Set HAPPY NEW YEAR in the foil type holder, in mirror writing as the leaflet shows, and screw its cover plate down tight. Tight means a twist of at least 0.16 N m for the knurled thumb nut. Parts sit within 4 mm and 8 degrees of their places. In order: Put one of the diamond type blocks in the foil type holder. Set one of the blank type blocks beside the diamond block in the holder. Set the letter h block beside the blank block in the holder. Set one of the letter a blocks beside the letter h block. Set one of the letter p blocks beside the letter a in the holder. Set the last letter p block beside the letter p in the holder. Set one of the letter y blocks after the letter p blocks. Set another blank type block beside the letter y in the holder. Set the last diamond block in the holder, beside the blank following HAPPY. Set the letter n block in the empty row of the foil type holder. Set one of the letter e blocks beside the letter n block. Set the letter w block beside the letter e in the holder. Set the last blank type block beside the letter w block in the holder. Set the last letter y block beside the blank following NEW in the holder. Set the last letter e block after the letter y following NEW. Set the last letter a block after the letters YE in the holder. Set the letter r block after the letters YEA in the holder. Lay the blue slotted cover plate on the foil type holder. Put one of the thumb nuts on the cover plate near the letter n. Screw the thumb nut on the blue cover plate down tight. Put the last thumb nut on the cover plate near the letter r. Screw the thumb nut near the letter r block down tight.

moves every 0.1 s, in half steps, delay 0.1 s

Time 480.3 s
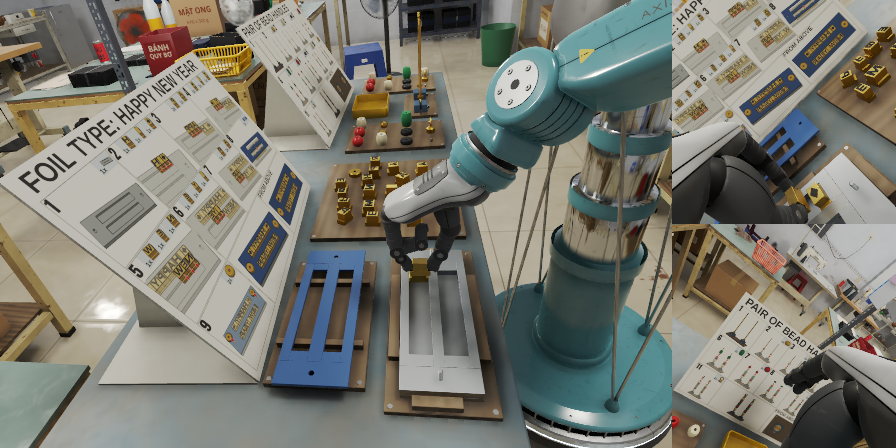C535 R521517487500600500407500537096t515488623i521606624m504606625e588517508 L518584345500600501599500487006t515468624i515439625m506455565e587494302

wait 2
L499500502
L499502502
L499504502500500503500
L499506502502502504500
L497508500
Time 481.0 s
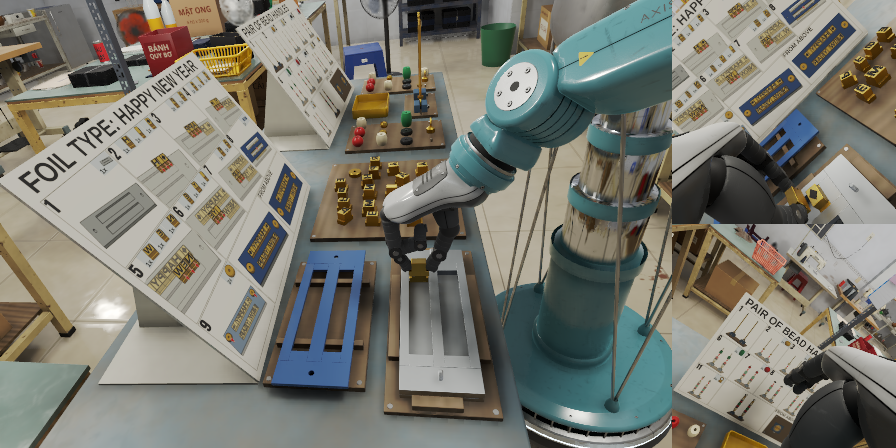C535 R521517487500600500407500537096t515488623i521606624m504606625e588517508 L518585346499600501599501487006t515468624i515439625m506455565e587495303

L497510500502500501500
L497510500502500501500
L499508502
L500506500
L503506500
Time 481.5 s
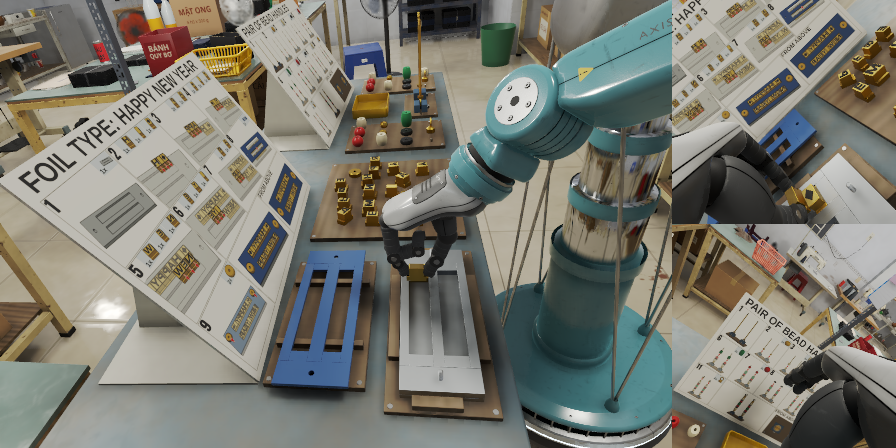C535 R521517487500600500407500537096t515488623i521606624m504606625e588517508 L517587346498600502599502486006t515468624i515439625m506455565e588497304

hold
L500502500
hold
L500500500
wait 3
L502500501
L503502500
L503502500
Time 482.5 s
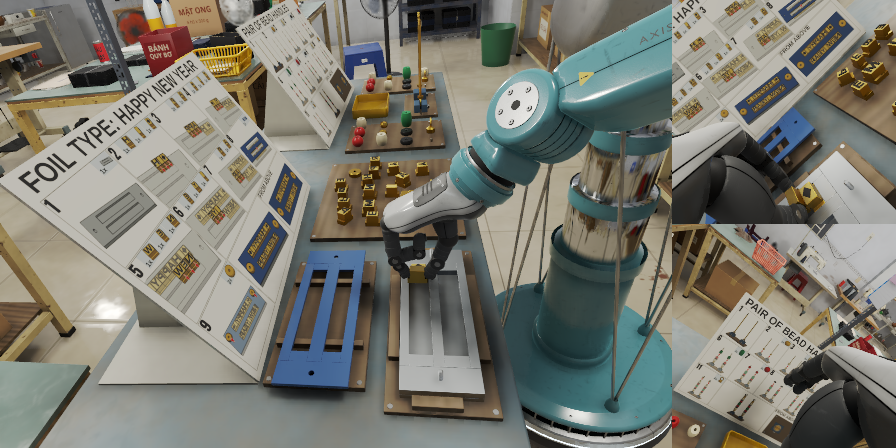C535 R521517487500600500407500537096t515488623i521606624m504606625e588517508 L517588346498600502599502486006t515468624i515439625m506455565e588498304

hold
hold
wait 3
L500504500
L500506500
L502506501
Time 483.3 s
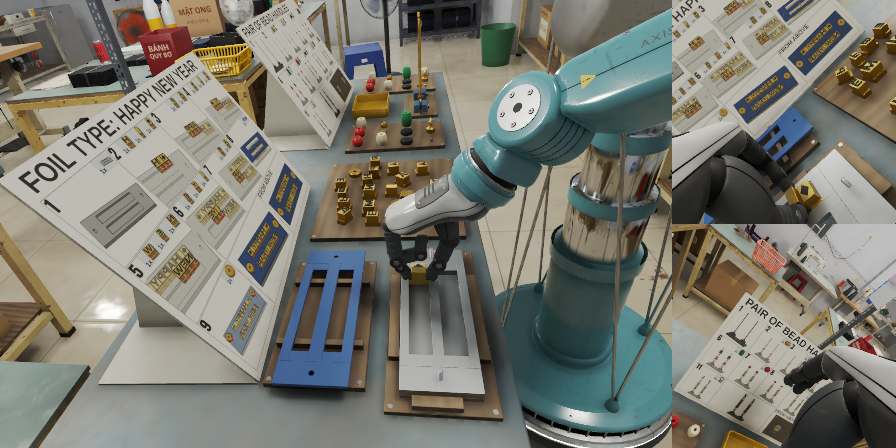C535 R521517487500600500407500537096t515488623i521606624m504606625e588517508 L518589346498600502599502486006t515468624i515439625m506455565e589499305

L502506501
hold
L501504498
hold
L500500500
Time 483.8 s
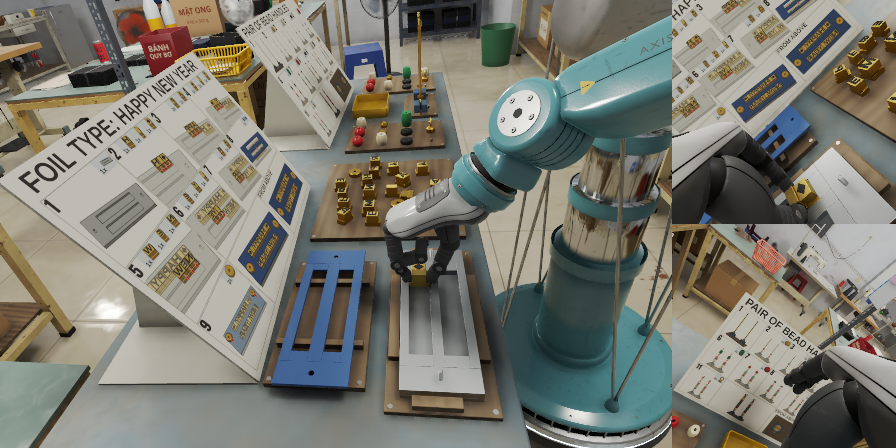C535 R521517487500600500407500537096t515488623i521606624m504606625e588517508 L518590346498600502599502486006t515468624i515439625m506455565e589499305

hold
hold
hold
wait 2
Li501505499
L503500500t500498500i501502500
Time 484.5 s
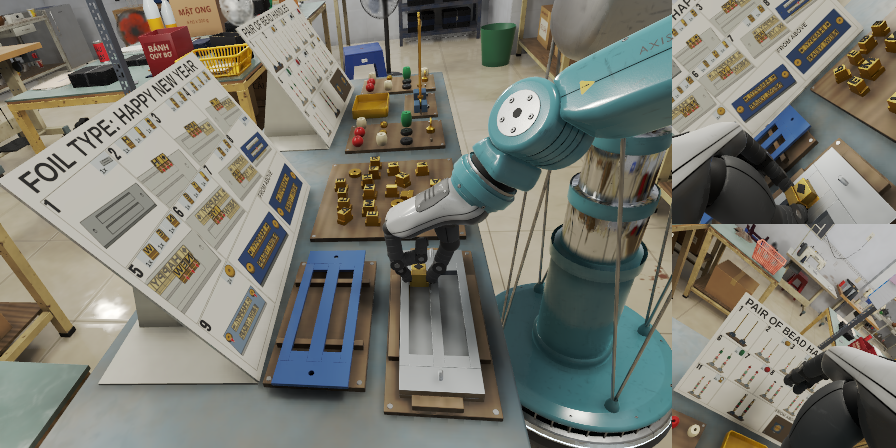C535 R521517487500600500407500537096t515488623i521606624m504606625e588517508 L518590346498600502599502486006t515468624i516439625m506455565e589499305

Lt500501500i500499500
hold
Lt500503500i499499499
hold
Li500499500
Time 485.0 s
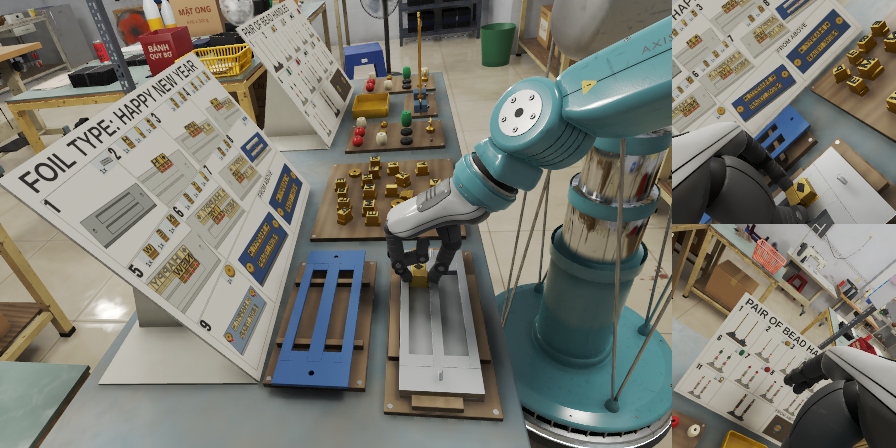C535 R521517487500600500407500537096t515488623i521606624m504606625e588517508 L518590346498600502599502486009t515470624i515437625m506455565e589499305

Lt500502500
hold
hold
L500496500
L500492500
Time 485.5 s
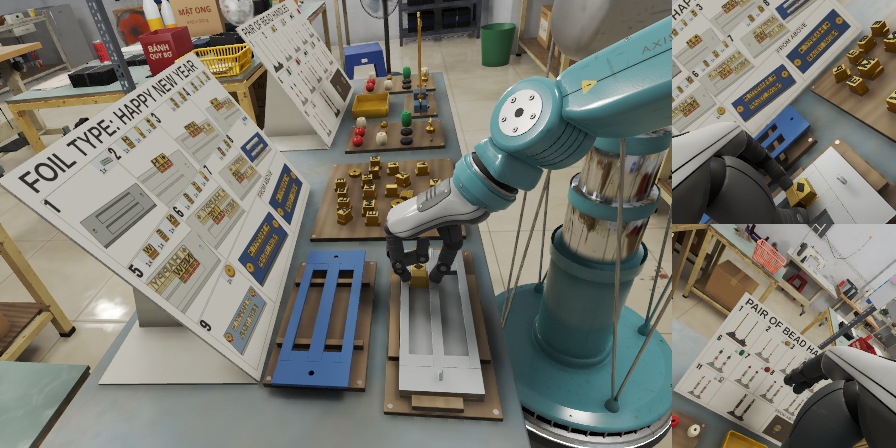C535 R521517487500600500407500537096t515488623i521606624m504606625e588517508 L518590346498600502599502486011t515471624i515436625m506455565e589499305

L500488500t500499500
L499486502
L500482500t500500501i500499500m500501505
L497478500t500501500m500500504
L498478506t500501500m500499504
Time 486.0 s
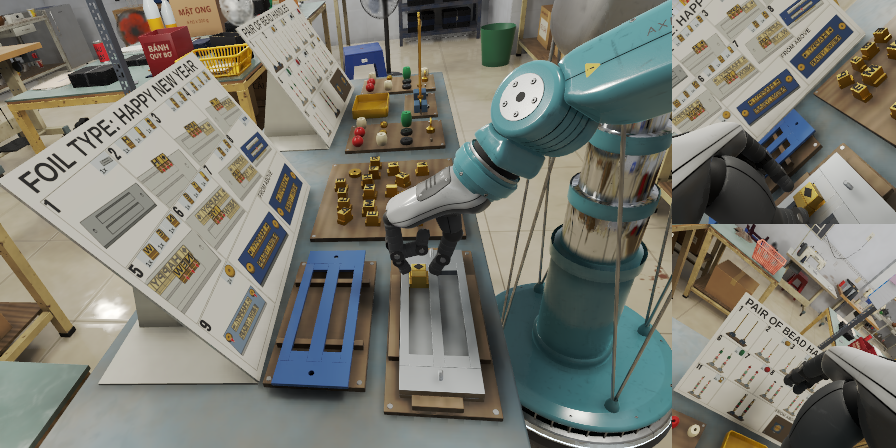C535 R521517487500600500407500537096t515488623i521606624m504606625e588517508 L518585346498600502599502486011t515471624i516435625m506456568e589496303

L498482513t500502500i500498500m500499504
L494488528500498500500m500500502
L489494542m500500502
L486498555500498500500m500500502
L487500560500498500500
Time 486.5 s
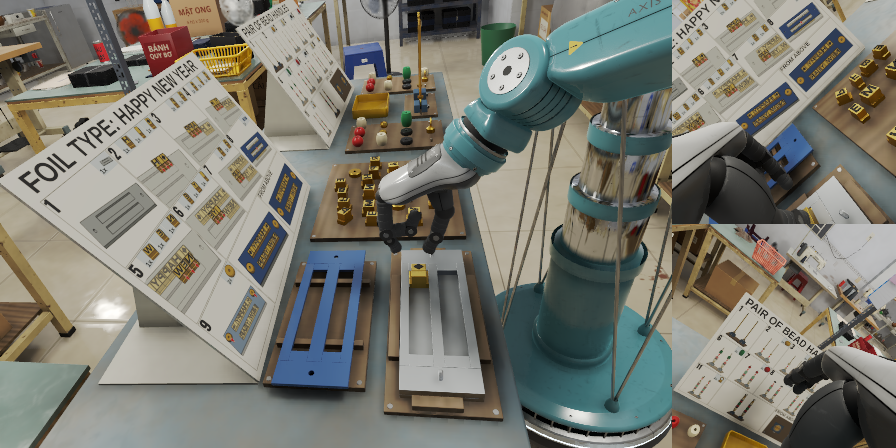C535 R521517487500600500407500537096t515488623i521606624m504606625e588517508 L516583355498600502599502487014t515473624i516433625m506455572e587500305

L487500565500496500500
L488500566m500501501
L489498564498498499500
L489498562498498499500m500501501
L487500560500496500500m500500501
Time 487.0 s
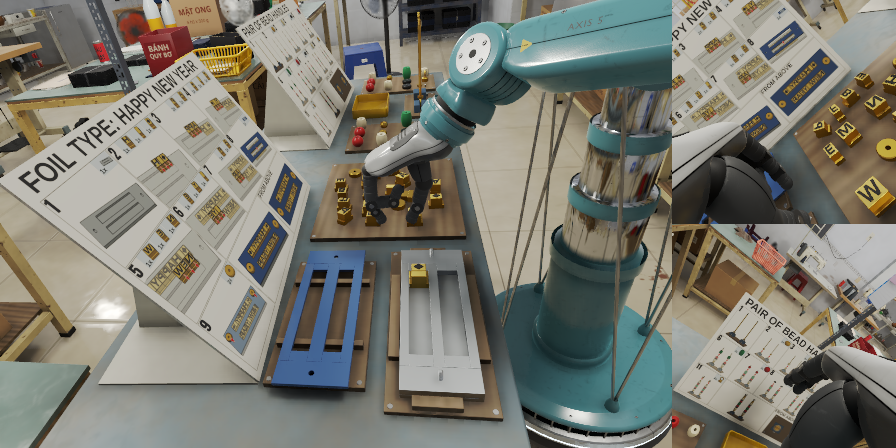C535 R521517487500600500407500537096t515488623i521606624m504606625e588517508 L513582372498600501599502490014t515473624i516433626m506456574e583513315

L488500563e482542544
L488498566500498500500
L488498566500496500500
L488502566
L487502565498498499500
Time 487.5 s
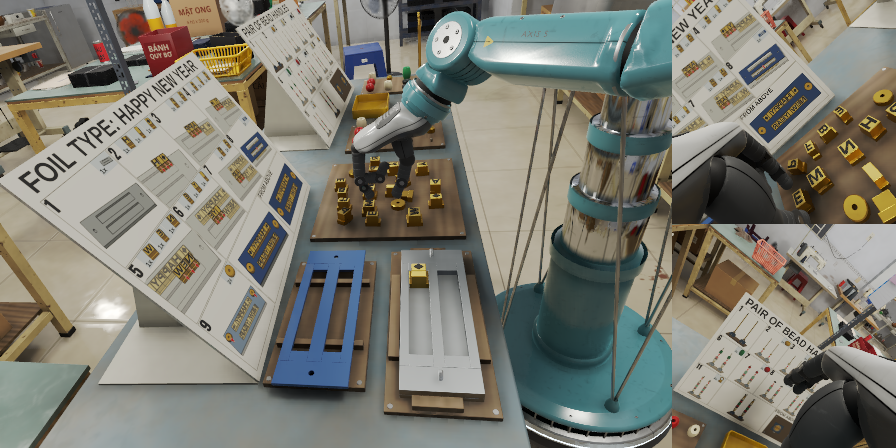C535 R521517487500600500407500537096t515488623i521606624m504606625e588517508 L510582387498600501600502493014t515473624i516433626m506456574e580522326

L487502565498498499500
L487502565500496500500
L488500566
L489498564500498500500
L491500558501498498500
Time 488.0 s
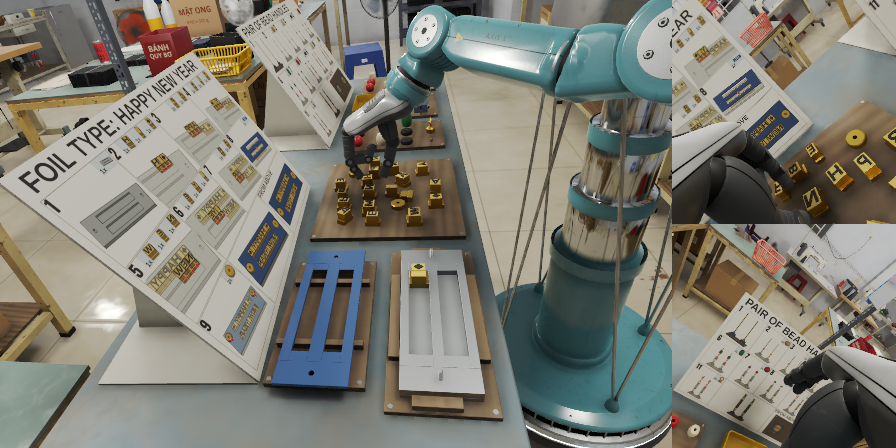C535 R521517487500600500407500537096t515488623i521606624m504606625e588517508 L507583405499600500600501495014t515473624i516433626m506456574e576531342

L491502548
L495510534500498500500e487506530
L497518518
L498522506
L499518502
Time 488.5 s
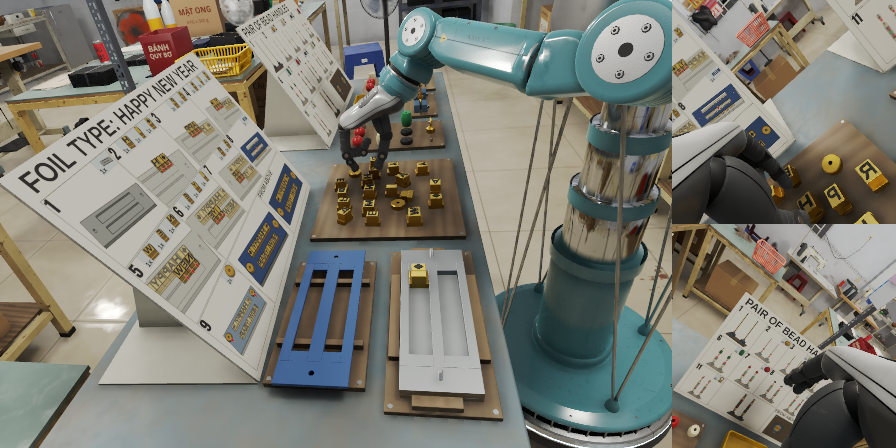C535 R521517487500600500407500537096t515488623i521606624m504606625e588517508 L505586414500600500600500497014t515473624i516433625m506456574e572534353

L500510500
hold
hold
L500502500
L500506500
L502510501
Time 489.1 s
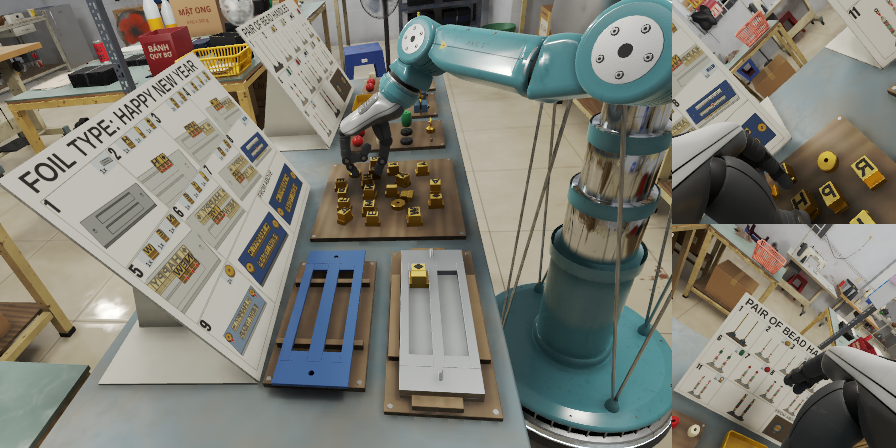C535 R521517487500600500407500537096t515488623i521606624m504606625e588517508 L505588414499600500600501497014t515473624i516433625m506456574e573534353

L502512501
L503514500
L503514500
L502510501
L501506498
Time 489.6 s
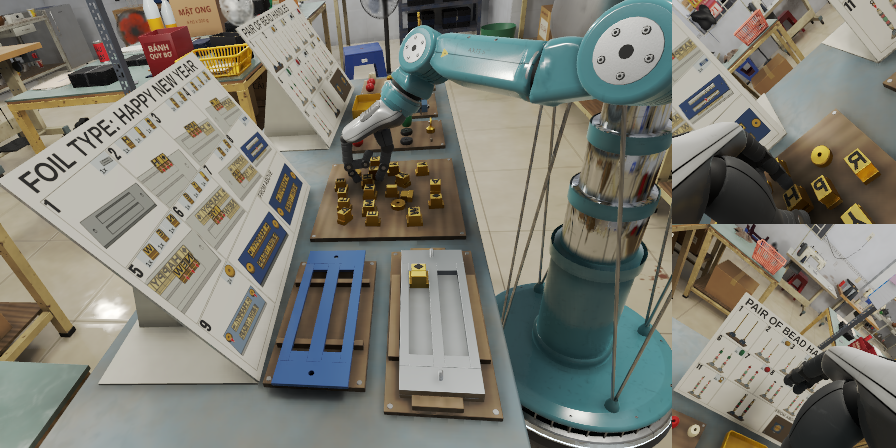C535 R521517487500600500407500537096t515488623i521606624m504606625e588517508 L505591414499600500600501497014t515473624i516433626m506456574e573534354

hold
hold
L500500500t500497500i499503500
Lt500495500i500505500
Lt500495500i500505500
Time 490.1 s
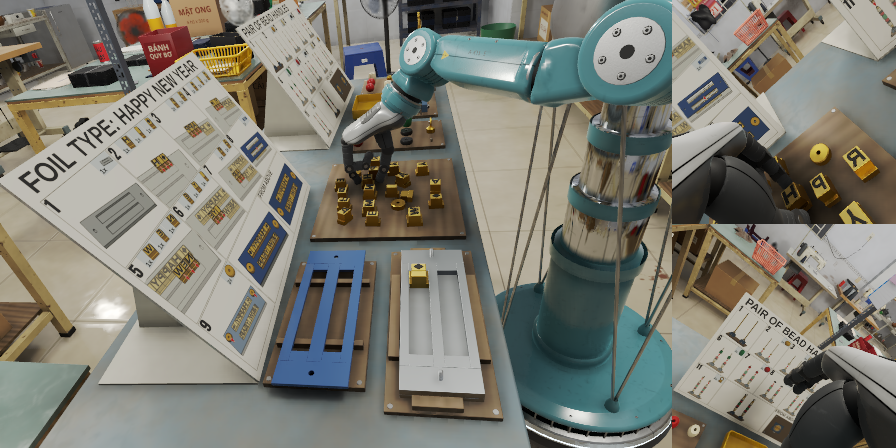C535 R521517487500600500407500537096t515488623i521606624m504606625e588517508 L506591414499600500600501497011t515471624i515435626m506456574e573534354

Lt500496500i500506500
Lt500496500i500506500
Lt500499499i500502499
Lt501495498i501505498m500500499
Lt501493498i501507498m500500497
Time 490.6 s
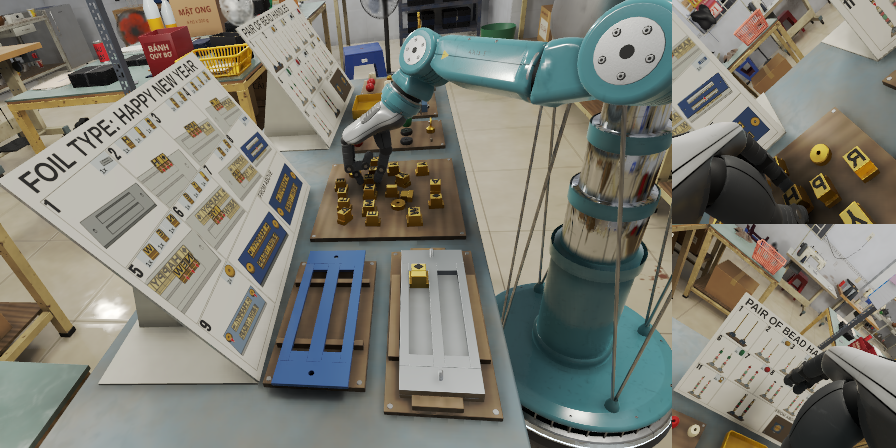C535 R521517487500600500407500537096t515488623i521606624m504606625e588517508 L506591414499600500600501497006t515468624i515439625m506456574e573534354

hold
Li501506498m500500497
Lm500500497
Lm500500497
hold
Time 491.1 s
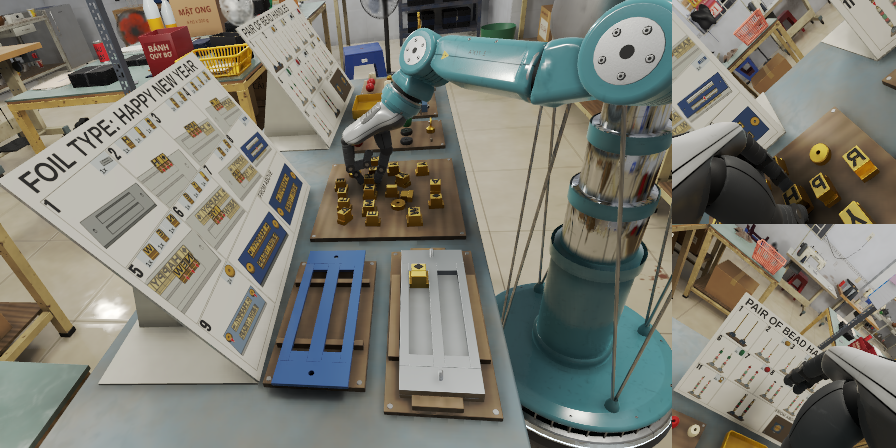C535 R521517487500600500407500537096t515488623i521606624m504606625e588517508 L506591414499600500600501497006t515468624i516439625m507456569e573534354

Lm500500497
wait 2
L499498502m500500497
L499496502
L500494500
L500494500
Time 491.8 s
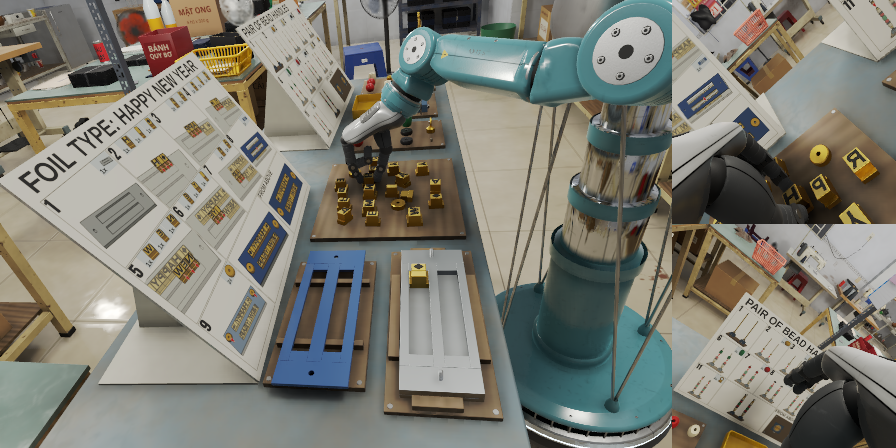C535 R521517487500600500407500537096t515488623i521606624m504606625e588517508 L505591414499600500600501497006t515468624i516439625m507456564e573534354

L500494500
L500492500
L500490500
L500490500
L500490500
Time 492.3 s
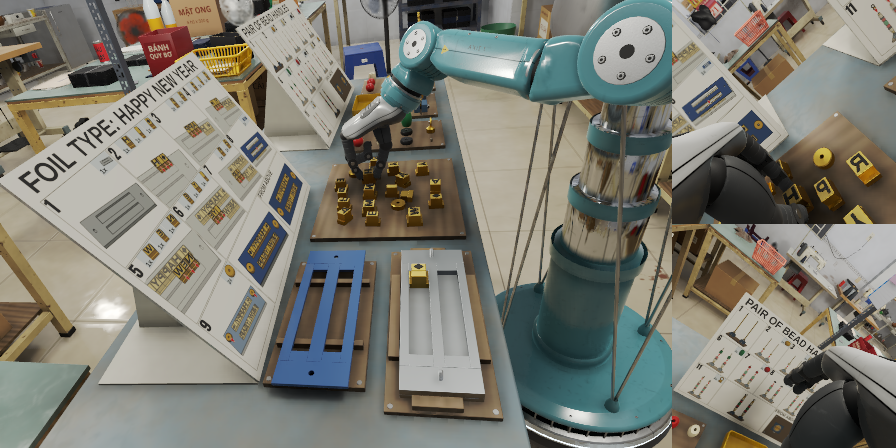C535 R521517487500600500407500537096t515488623i521606624m504606625e588517508 L505589414499600500600501497006t515468624i516439625m507456564e573534354

L500490500
L500490500
L500488500
L500488500
L501490498
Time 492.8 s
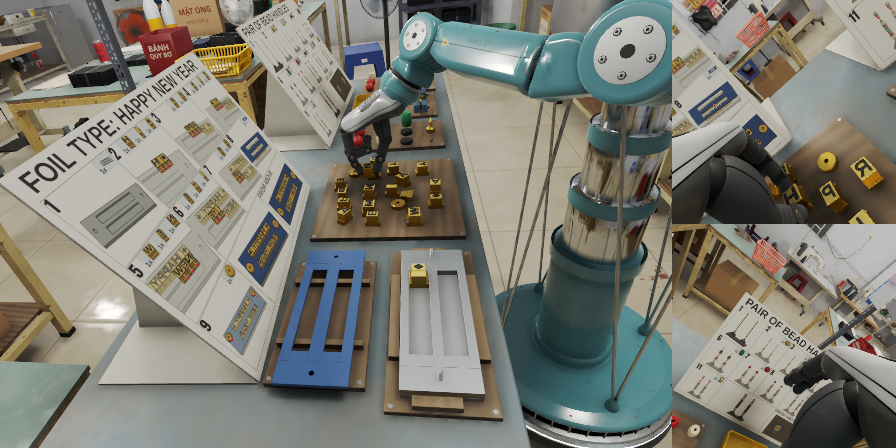C535 R521517487500600500407500537096t515488623i521606624m504606625e588517508 L505586414499600500600501497006t515468624i516439625m507456564e573534353

L505492494
L508492489
L515494484500502500500
L518498479
L517500478
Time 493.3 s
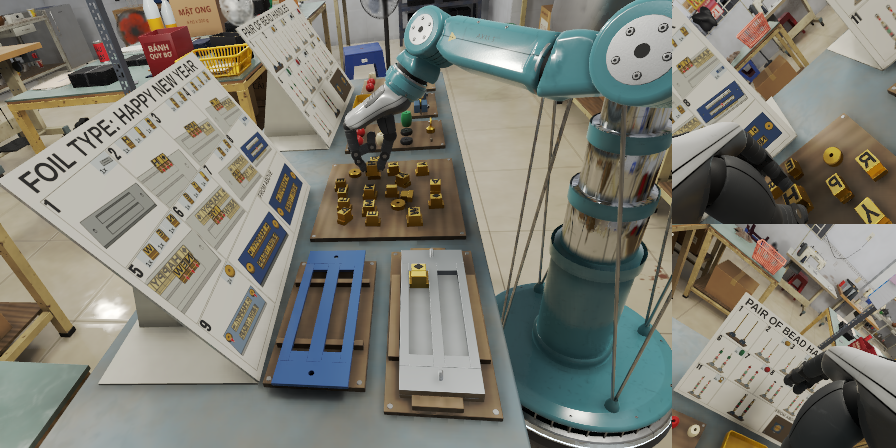C535 R521517487500600500407500537096t515488623i521606624m504606625e588517508 L508584411499600500600501496006t515468624i516439625m507456564e575534349

L515500476
L515500476
L515500476
L514500475498502499500e504488471
L509500474
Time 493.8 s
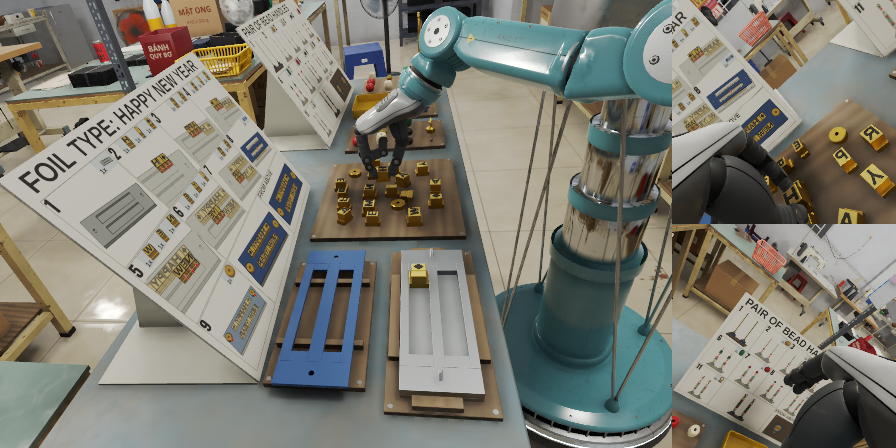C535 R521517487500600500407500537096t515488623i521606624m504606625e588517508 L512584404500600500600500496006t515468624i516439625m507456564e578532343

L508502473
L509502474
L509500474
L510500473500502500500
L509500472
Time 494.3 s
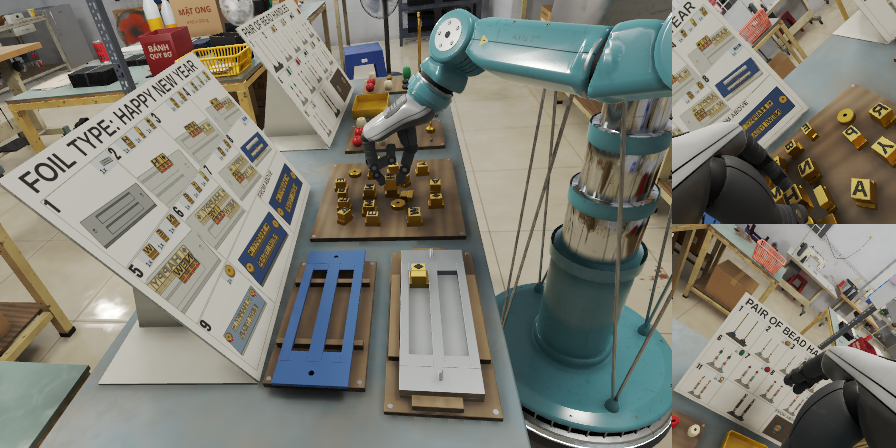C535 R521517487500600500407500537096t515488623i521606624m504606625e588517508 L515584397500600500600500495006t515468624i516439625m507456564e581529336

L508500473
L506500472
L505498474
L505498474500502500500
L506500475
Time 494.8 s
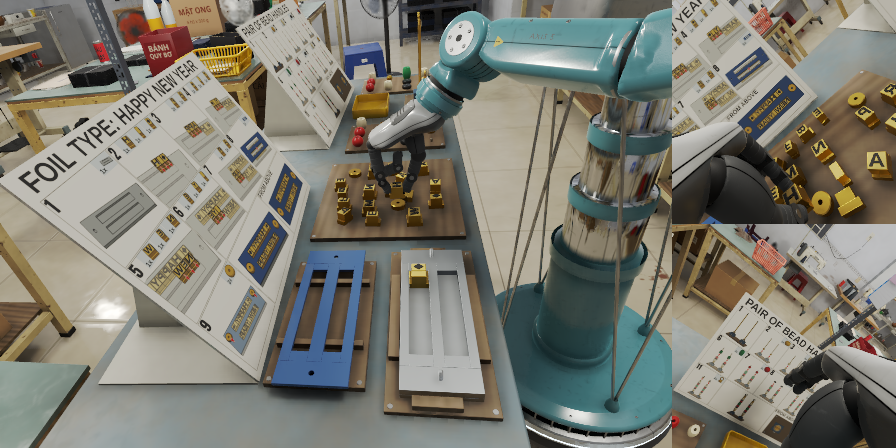C535 R521517487500600500407500537096t515488623i521606624m504606625e588517508 L516584391500600500600500494006t515468624i516439625m507456564e583526330

L506502472
L504500471
L504498471
L503498470
L503500470500502500500
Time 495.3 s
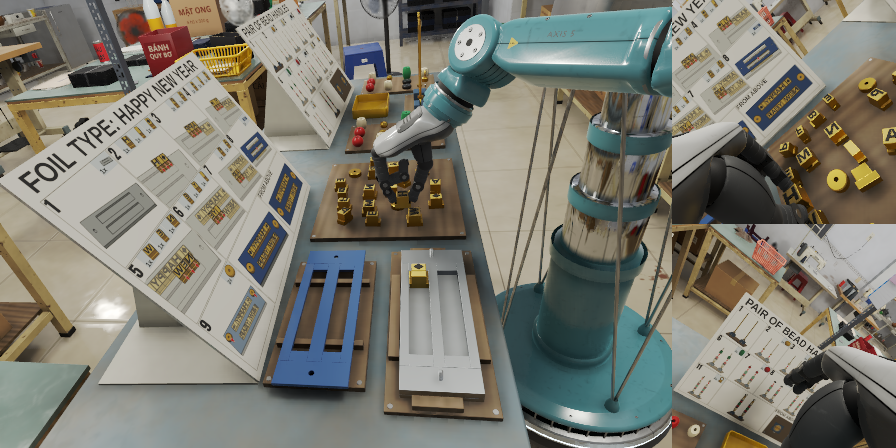C535 R521517487500600500407500537096t515488623i521606624m504606625e588517508 L518584382500600500600500493006t515468624i516439625m507456564e585520323

L502500471
L503500472
L503500472e498476476
L503498470e496474475
L503498472500502500500e500478477
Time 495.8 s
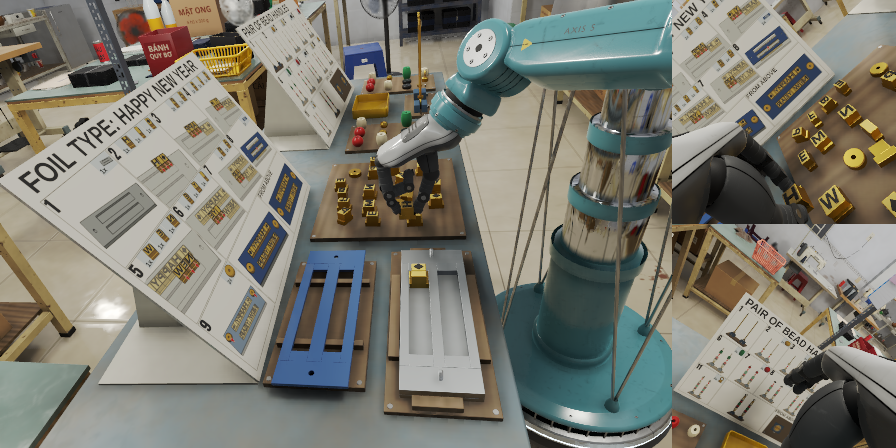C535 R521517487500600500407500537096t515488623i521606624m504606625e588517508 L518584376500600500600500492006t515468624i516439625m507456564e585516318

L503500472
L500500473
L500502473
L500502473
L499500472500502500500
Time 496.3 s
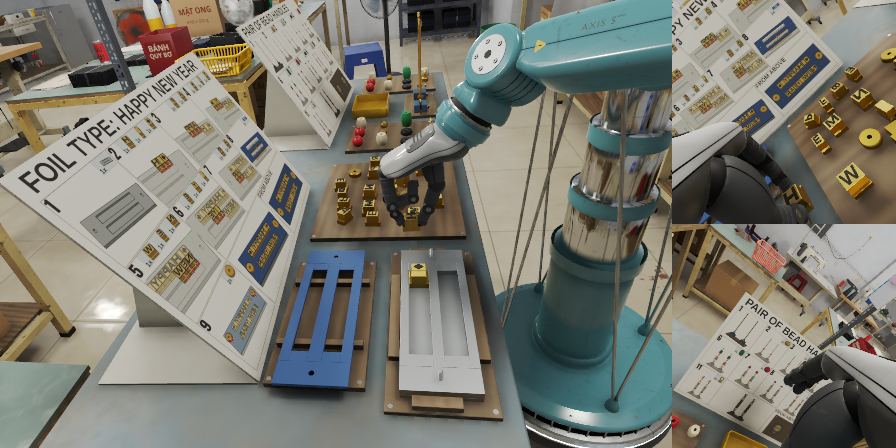C535 R521517487500600500407500537096t515488623i521606624m504606625e588517508 L518584368500600500600500492006t515468624i516439625m507456564e586510313

L499500472
L498500473
L499502472
L499500472
L500500473500502500500
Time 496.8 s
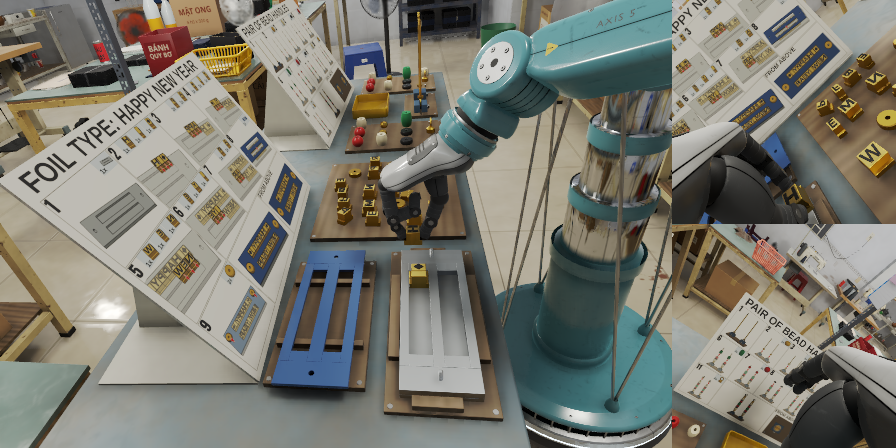C535 R521517487500600500407500537096t515488623i521606624m504606625e588517508 L518585360500600500600500491006t515468624i516439625m507456564e586504308

L499500472
L496500472
L496500472
L498498473
L500498473500502500500
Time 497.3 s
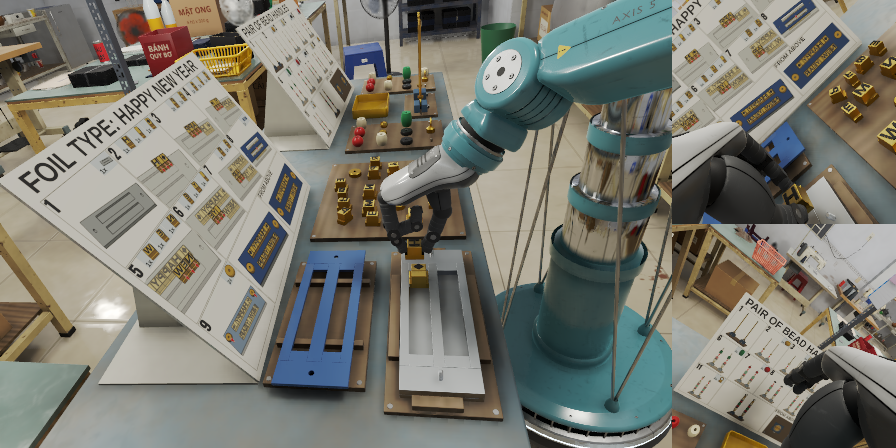C535 R521517487500600500407500537096t515488623i521606624m504606625e588517508 L517585353500600500599500490006t515468624i516439625m507456564e586500305

L500498473
L499498472
L499500472e494478491
L499500472
L499502474
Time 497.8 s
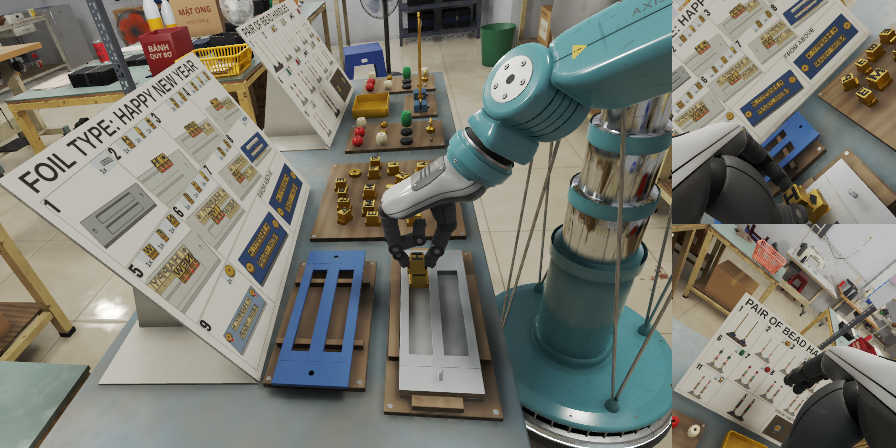C535 R521517487500600500407500537096t515488623i521606624m504606625e588517508 L517584345500600500599500489006t515468624i516439625m507456564e585493302

L499506482
L498508489
L499508494
L498508499
L500508500
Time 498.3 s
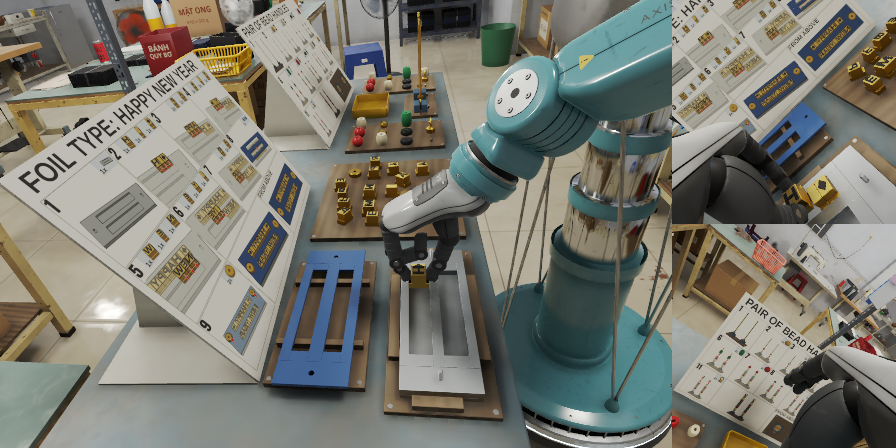C535 R521517487500600500407500537096t515488623i521606624m504606625e588517508 L517586342500600500599500489006t515468624i516439625m507456564e585493302

L500506500
L500504500500502500500
L498502499
hold
hold
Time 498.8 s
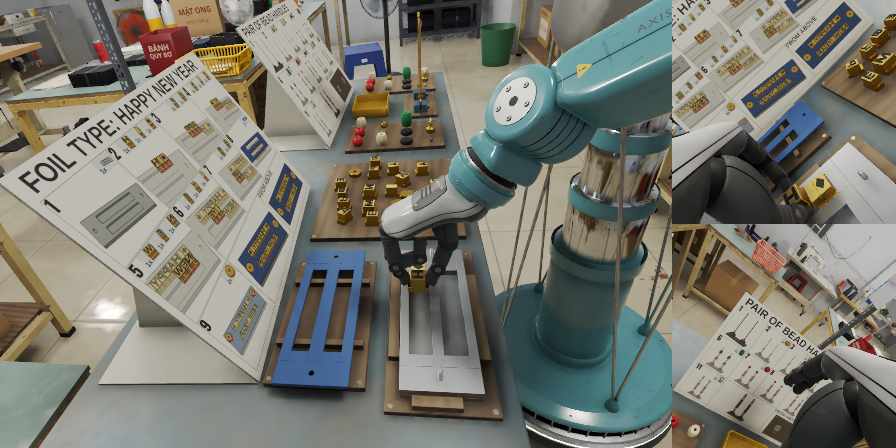C535 R521517487500600500407500537096t515488623i521606624m504606625e588517508 L517587342500600500599500488006t515468624i516439625m507456564e585494303

hold
L500500500
L502502501
L503504500500500503500
L503506500501502506500
L503506500
hold
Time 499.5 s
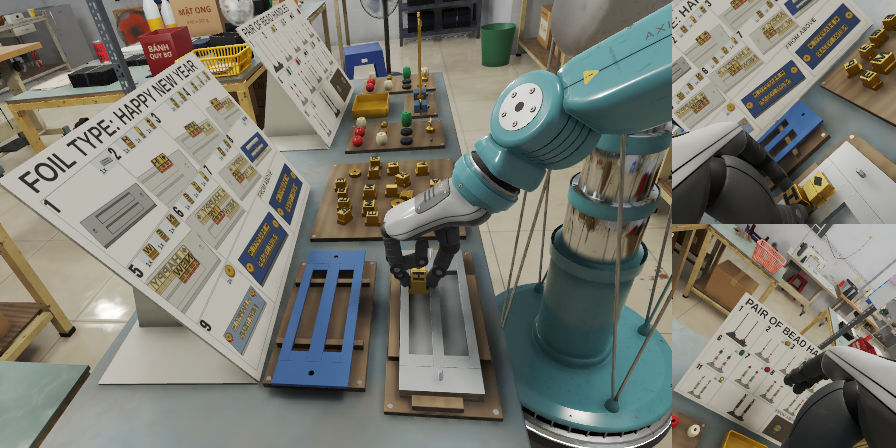C535 R521517487500600500407500537096t515488623i521606624m504606625e588517508 L517588342497600501599503487006t515468624i516439625m507456564e587495303

hold
L502500501
hold
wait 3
L500502500
L498504499
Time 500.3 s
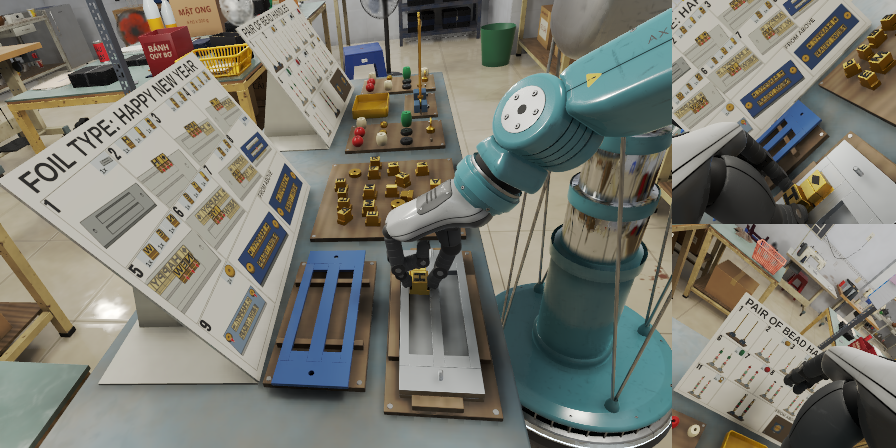C535 R521517487500600500407500537096t515488623i521606624m504606625e588517508 L517589342497600501599503487006t515468624i516439625m507456564e588496303

L500504500
L500504500
L500506500
L500506500
hold
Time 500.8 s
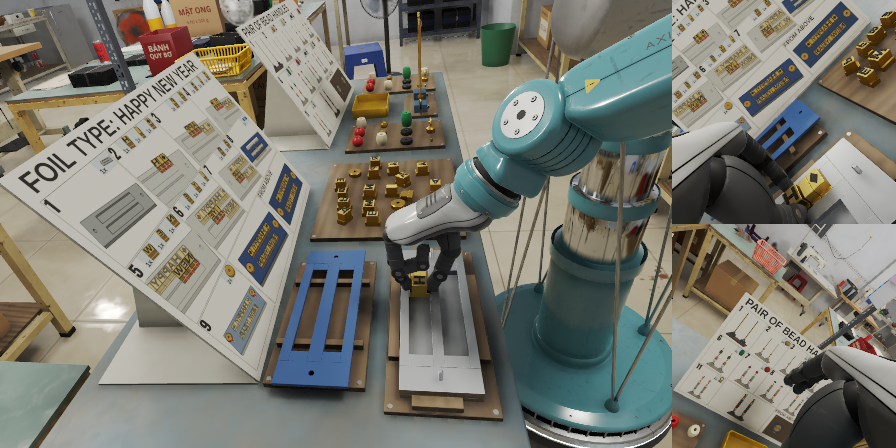C535 R521517487500600500407500537096t515488623i521606624m504606625e588517508 L517590342497600501599503487006t515468624i516439625m507456564e588497304

L500500500
hold
hold
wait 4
L499500502
L500500503
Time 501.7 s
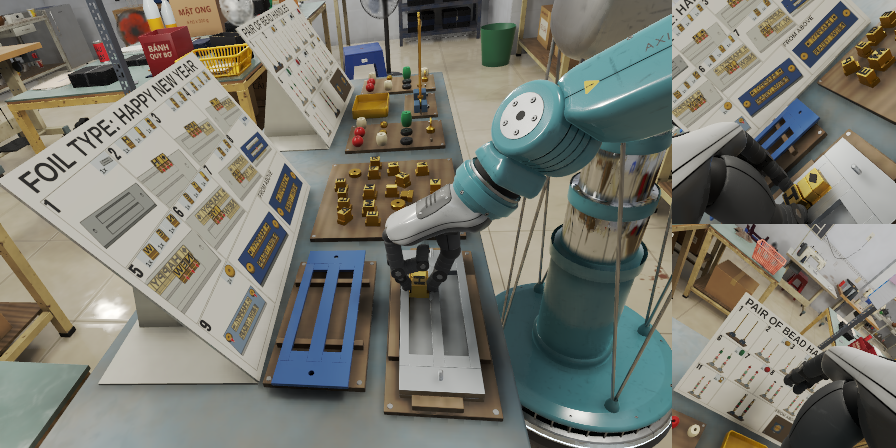C535 R521517487500600500407500537096t515488623i521606624m504606625e588517508 L517590342497600501599503487006t515468624i516439625m507456564e588497304

L500498503
L500498503
hold
hold
hold
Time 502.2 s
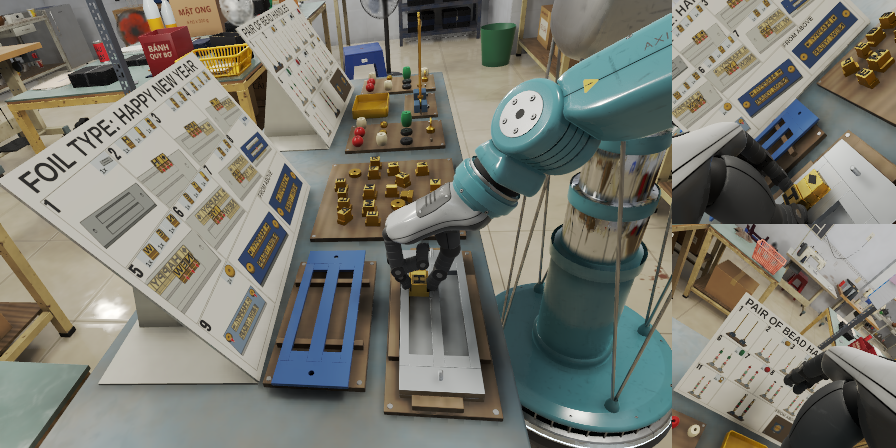C535 R521517487500600500407500537096t515488623i521606624m504606625e588517508 L517590343497600501599503487006t515468624i516439625m507456564e588497304

Lt501495498i501504499
Lt500498500i500501500
Lt500501500i500499500
Lt500501500i500499500
Lt500502500i500498500
Lt500502500i500498500
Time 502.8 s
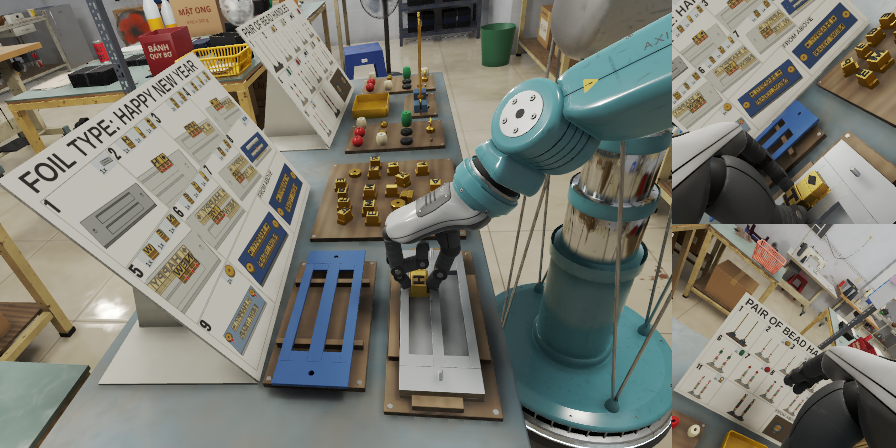C535 R521517487500600500407500537096t515488623i521606624m504606625e588517508 L517590343497600501599503487008t515469624i516437626m507456564e588497304

Lt500502500
Lm500499503
Lm500500504
Li499499500
Lm500502505
hold
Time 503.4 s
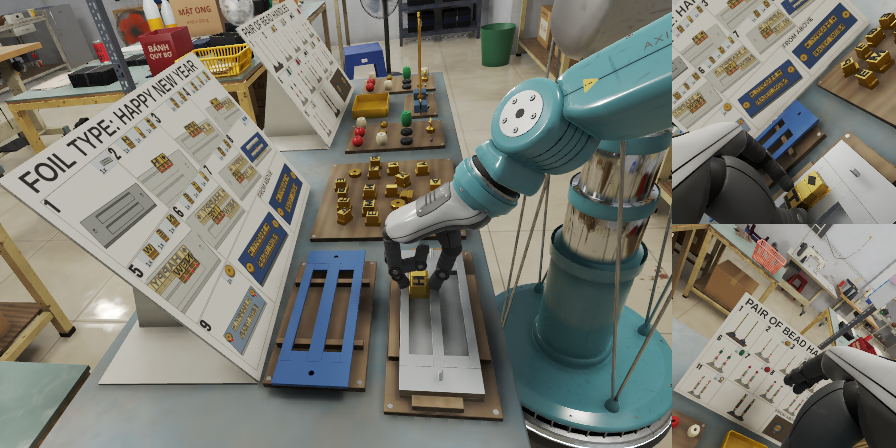C535 R521517487500600500407500537096t515488623i521606624m504606625e588517508 L517590343497600501599503487011t515471624i515435626m507456567e588497304

Lm500501504
hold
L500498500m500500502
L500492500m499499502
L500488500
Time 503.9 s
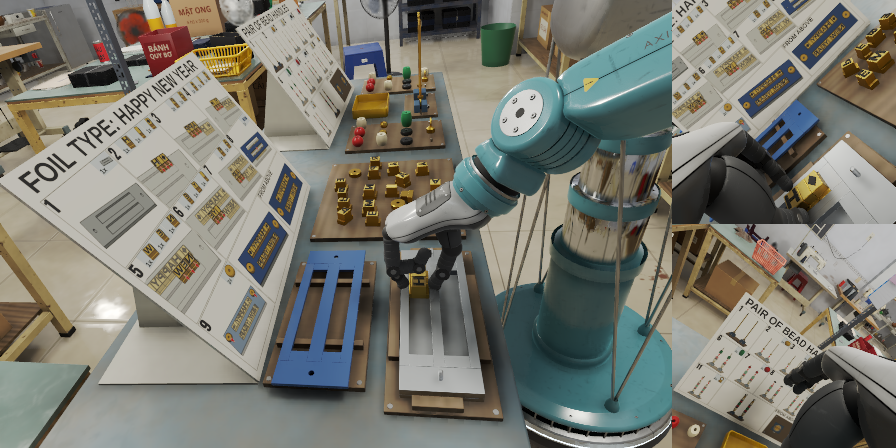C535 R521517487500600500407500537096t515488623i521606624m504606625e588517508 L517589343497600501599503487011t515471624i515434626m507458573e588497304

L499484502
L500482500
L502478501
L502478504500502500500
L501482508500506500500t500502500i500499500
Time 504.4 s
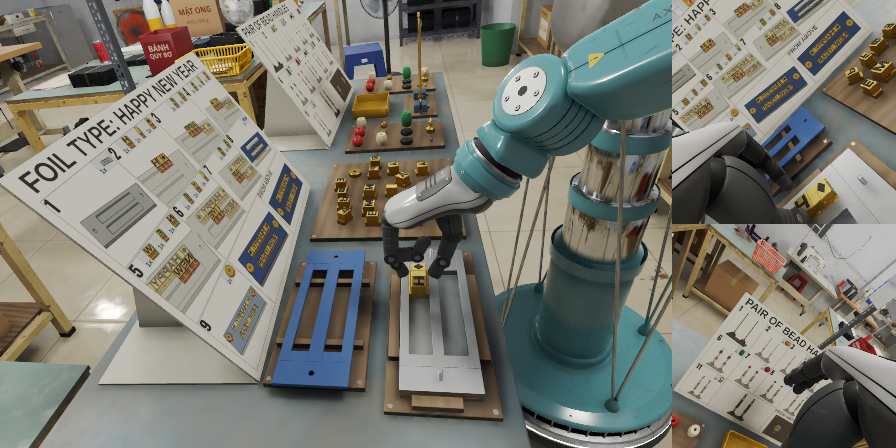C535 R521517487500600500407500537096t515488623i521606624m504606625e588517508 L517584343497600501599503486011t515471624i515434626m506457574e587493302

L504488515500514500500
L506492525500520500500i500499500
L510496533500526500500
L511496538500530500500
L510498540498532499500
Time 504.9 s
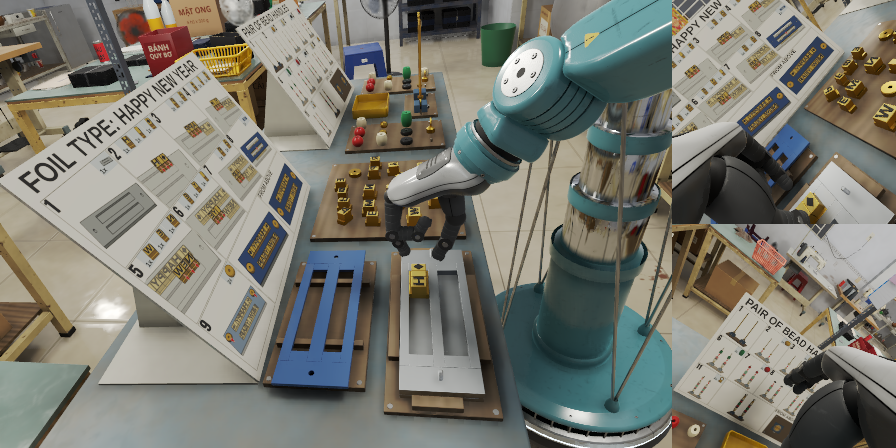C535 R521517487500600500407500537096t515488623i521606624m504606625e588517508 L519582350497600501595503468014t515473624i515433626m506457574e583489301

L510500543498532499500
L510500543500530500500
L512500541500530500500
L512500541500532500500
L512500541501532498500
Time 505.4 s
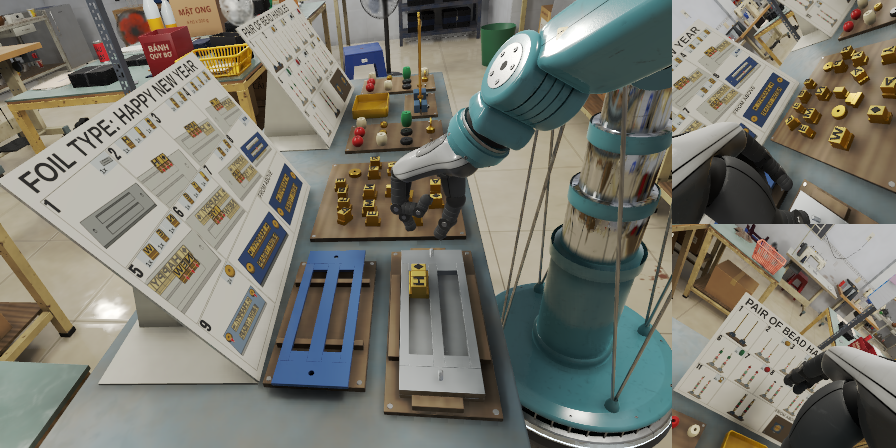C535 R521517487500600500407500537096t515488623i521606624m504606625e588517508 L522582360497600501583502444014t515473624i515433626m506457574e576487301

L512500541500532497500
L511500538498532499500
L513500540500530500500
L514500541500530500500
L512500541501532498500
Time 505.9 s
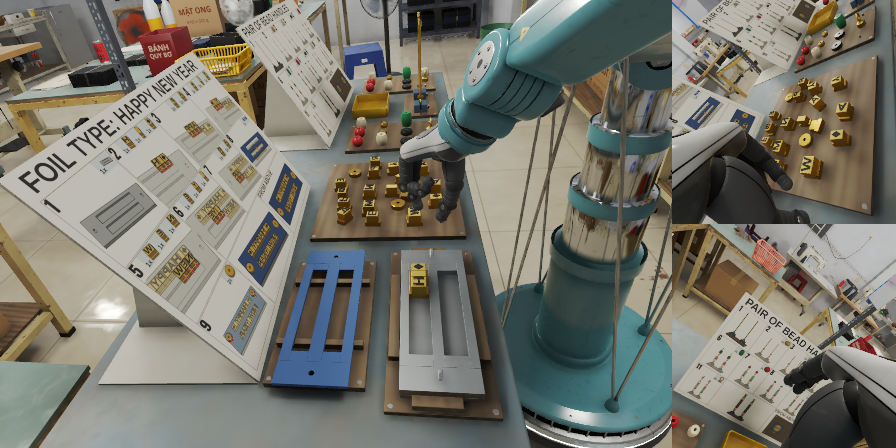C535 R521517487500600500407500537096t515488623i521606624m504606625e588517508 L525582371498600500564501423014t515473624i515433626m506457574e566486303

L510500540501532498500
L508502539500530500500
L508500539500532500500
L509498542500532500500
L508498543498532499500
